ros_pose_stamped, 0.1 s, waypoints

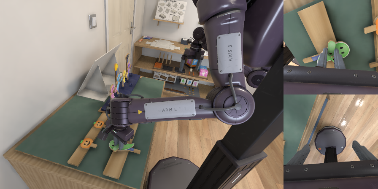R 374 -36 1039, 0 0 -100, 0 -100 0, 110. L 74 466 847, -1 0 -100, 84 54 0, 15. Base. Camera -296 553 1383, 75 -33 -57, -33 -94 11
right_pose: {position: {x: 0.3742, y: -0.0364, z: 1.0390}, orientation: {x: 1.000, y: 0.000, z: -0.001, w: 0.001}}
right_gripper: {position: 0.1100}
left_pose: {position: {x: 0.0740, y: 0.4657, z: 0.8472}, orientation: {x: -0.480, y: -0.877, z: 0.001, w: 0.003}}
left_gripper: {position: 0.0154}
base: {forward: 0.0000, left: 0.0000, turn_left: 0.000}

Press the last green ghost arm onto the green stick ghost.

right_pose: {position: {x: 0.3738, y: -0.0357, z: 1.0384}, orientation: {x: 1.000, y: 0.000, z: -0.001, w: 0.000}}
left_pose: {position: {x: 0.0736, y: 0.4661, z: 0.8433}, orientation: {x: -0.479, y: -0.878, z: -0.001, w: 0.003}}
left_gripper: {position: 0.0004}
base: {forward: 0.0003, left: 0.0000, turn_left: 0.000}
